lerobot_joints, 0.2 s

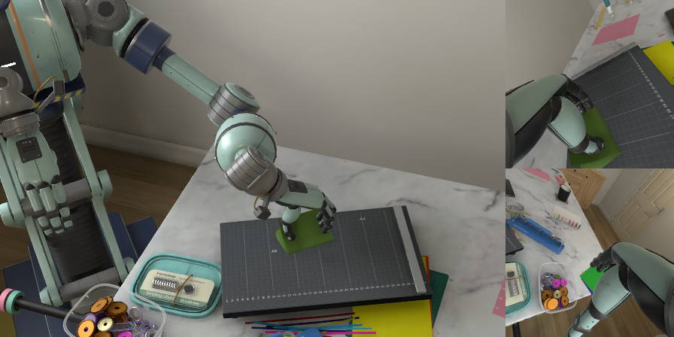R joints 108 20 -87 107 -108 92 -93, 515 11 1047, 0 0 -100, 100 0 0, 96, tips 15 -12 123, 21 106 124, 4 106 125, -13 107 122. L joints 51 37 -32 81 11 -115 87, 608 444 849, -1 2 -100, -12 -99 -1, 51, tips 15 -14 124, 21 -80 125, 4 -80 125, -13 -81 121. Torso joints 320. Camera 1459 49 1891, -69 24 -68, 39 92 -8
{"right_j1.pos": 108.5, "right_j2.pos": 19.8, "right_j3.pos": -86.8, "right_j4.pos": 107.2, "right_j5.pos": -108.4, "right_j6.pos": 92.1, "right_j7.pos": -93.4, "right_grip.pos": 100, "right_thumb_x.pos": 14.9, "right_thumb_y.pos": -12.0, "right_thumb_z.pos": 123.1, "right_index_x.pos": 21.1, "right_index_y.pos": 105.6, "right_index_z.pos": 124.2, "right_middle_x.pos": 3.9, "right_middle_y.pos": 106.3, "right_middle_z.pos": 125.3, "right_ring_x.pos": -12.6, "right_ring_y.pos": 106.7, "right_ring_z.pos": 121.6, "left_j1.pos": 51.1, "left_j2.pos": 36.7, "left_j3.pos": -32.2, "left_j4.pos": 80.7, "left_j5.pos": 10.7, "left_j6.pos": -115.1, "left_j7.pos": 86.5, "left_grip.pos": 53, "left_thumb_x.pos": 14.7, "left_thumb_y.pos": -13.9, "left_thumb_z.pos": 124.4, "left_index_x.pos": 20.8, "left_index_y.pos": -80.2, "left_index_z.pos": 125.3, "left_middle_x.pos": 3.6, "left_middle_y.pos": -80.0, "left_middle_z.pos": 125.2, "left_ring_x.pos": -12.9, "left_ring_y.pos": -80.6, "left_ring_z.pos": 121.5, "t1.pos": 320.1}

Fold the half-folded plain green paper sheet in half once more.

{"right_j1.pos": 108.5, "right_j2.pos": 19.8, "right_j3.pos": -86.8, "right_j4.pos": 107.2, "right_j5.pos": -108.4, "right_j6.pos": 92.1, "right_j7.pos": -93.4, "right_grip.pos": 100, "right_thumb_x.pos": 14.9, "right_thumb_y.pos": -12.0, "right_thumb_z.pos": 123.1, "right_index_x.pos": 21.1, "right_index_y.pos": 105.6, "right_index_z.pos": 124.2, "right_middle_x.pos": 3.9, "right_middle_y.pos": 106.3, "right_middle_z.pos": 125.3, "right_ring_x.pos": -12.6, "right_ring_y.pos": 106.7, "right_ring_z.pos": 121.6, "left_j1.pos": 51.2, "left_j2.pos": 36.5, "left_j3.pos": -32.3, "left_j4.pos": 80.3, "left_j5.pos": 10.6, "left_j6.pos": -114.9, "left_j7.pos": 86.5, "left_grip.pos": 44, "left_thumb_x.pos": 15.3, "left_thumb_y.pos": -22.5, "left_thumb_z.pos": 123.9, "left_index_x.pos": 20.7, "left_index_y.pos": -76.1, "left_index_z.pos": 125.3, "left_middle_x.pos": 3.7, "left_middle_y.pos": -77.8, "left_middle_z.pos": 125.2, "left_ring_x.pos": -12.9, "left_ring_y.pos": -77.5, "left_ring_z.pos": 121.5, "t1.pos": 320.1}
